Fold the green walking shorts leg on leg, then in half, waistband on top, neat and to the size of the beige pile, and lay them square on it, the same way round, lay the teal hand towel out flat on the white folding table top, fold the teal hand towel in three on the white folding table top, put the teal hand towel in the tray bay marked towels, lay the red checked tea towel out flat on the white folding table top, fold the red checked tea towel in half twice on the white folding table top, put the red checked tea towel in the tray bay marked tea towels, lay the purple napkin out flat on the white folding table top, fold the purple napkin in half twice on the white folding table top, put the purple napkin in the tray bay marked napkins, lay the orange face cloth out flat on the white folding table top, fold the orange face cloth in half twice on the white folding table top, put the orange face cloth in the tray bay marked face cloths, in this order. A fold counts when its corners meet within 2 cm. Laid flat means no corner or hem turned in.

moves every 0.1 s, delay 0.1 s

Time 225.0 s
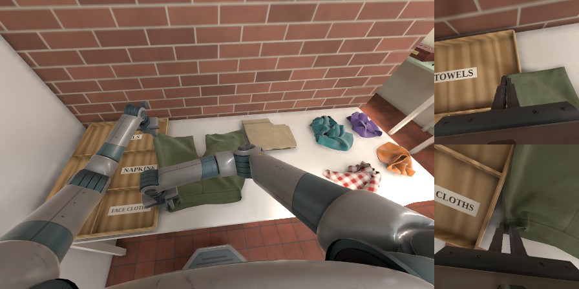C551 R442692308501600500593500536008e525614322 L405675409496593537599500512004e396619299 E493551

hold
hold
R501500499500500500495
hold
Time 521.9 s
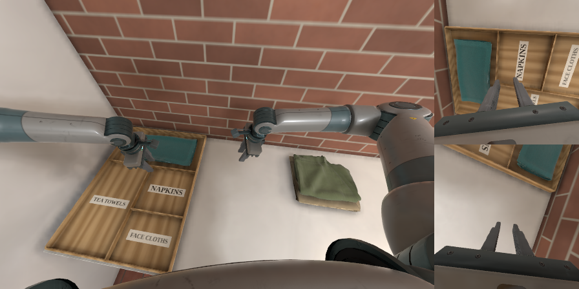C551 R528652354487598516497483599035e618574326 L426650339499599517509517402038e356549295 E493551

R544479472498494488500 L513490478497498500503
R528486482 L508493486
L504496492499499500494
hold
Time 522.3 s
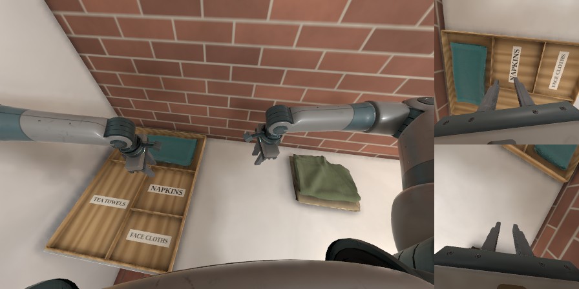C551 R541646346497599514489485598035e625567322 L429647333498599514511514402041e357548297 E493551

hold
R501499499 L500499499
hold
hold
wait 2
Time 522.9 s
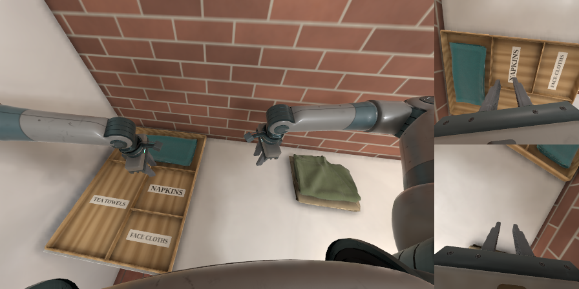C551 R542646345498599514489486598035e626567321 L430647333498599514511514402035e357548297 E493551

hold
hold
R499499499 L499500499
R498499499
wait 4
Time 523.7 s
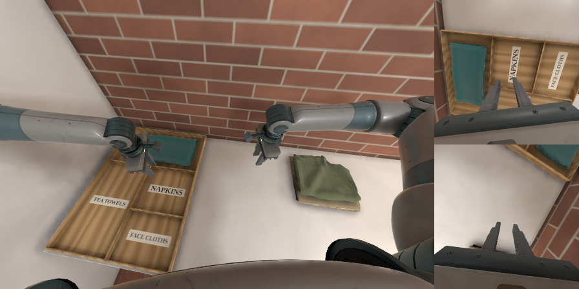C551 R542646345498599514489486598035e626567321 L430647333498599514511514402035e357548297 E493551

B500499500
B498495499
B496490498
R502500498 B494485497
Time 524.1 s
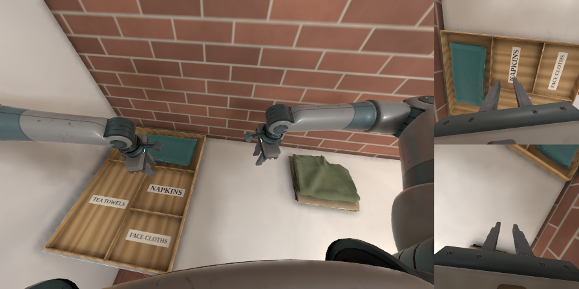C551 R542646345499599514489486598035e627567321 L430648332499599514511514402035e358548296 E493551

B492480496
B490474495
B489469495
B487464494
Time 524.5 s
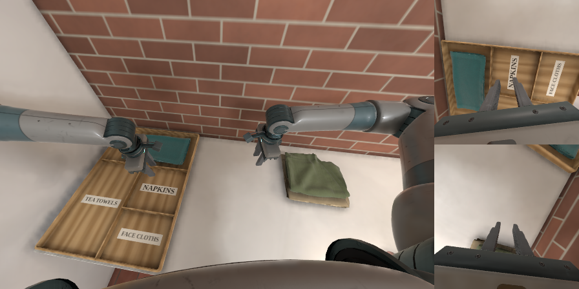C551 R542646345498599514489486598035e624567322 L430647333498599514511514402035e356548297 E493551

B485460493
B483456492
B481452491
B480448490
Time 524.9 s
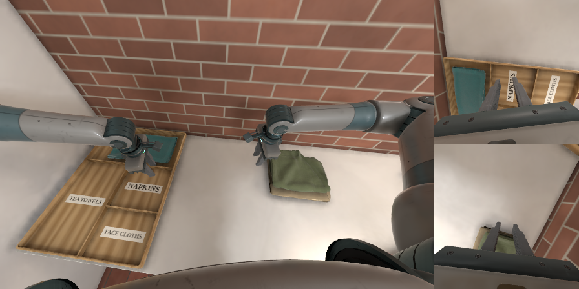C551 R542646345498599514489486598035e623567322 L430647332498599514511514402035e354548297 E493551

B479445490
B477442489
B476439488
L501499499 B476436488
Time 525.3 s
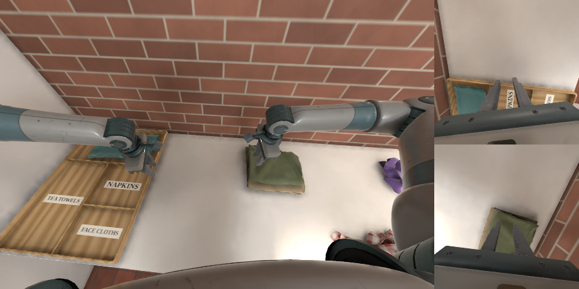C551 R542646345498599514489486598035e626567321 L430647333498599514511514402035e357548297 E493551

B475434488
B474432488
B473431487
B473430487
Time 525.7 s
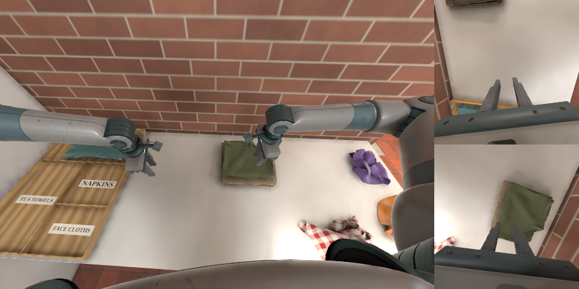C551 R542646345498599514489486598035e621567323 L430647333498599514511514402035e353548297 E493551

B472430487
B472430487
B473430487
B474430487
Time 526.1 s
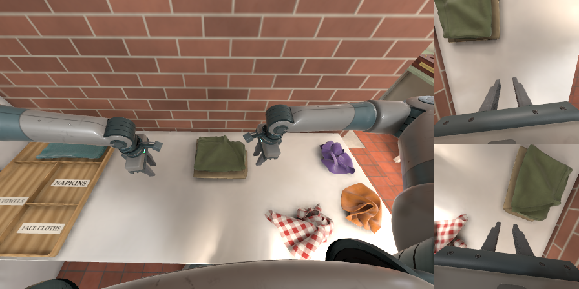C551 R542646345498599514489486598035e626567321 L429647333498599514511514402035e357548297 E493551

B474431487
B474433488
B475435488
B475438488
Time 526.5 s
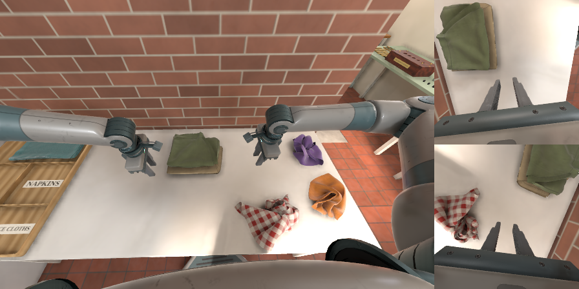C551 R541646345498599514489486598035e625567321 L429647333498599514511514402035e356548297 E493551

B476440489
B478443490
B480446490
B481450490
